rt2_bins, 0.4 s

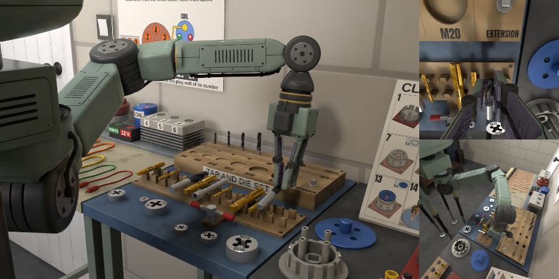R 688 -137 81, -16 0 -99, 1 -100 0, 13. Base. Camera -40 -521 416, 75 59 -30, 62 -78 1

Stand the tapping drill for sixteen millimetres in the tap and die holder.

0 161 152 159 129 71 128 255 128 128 128
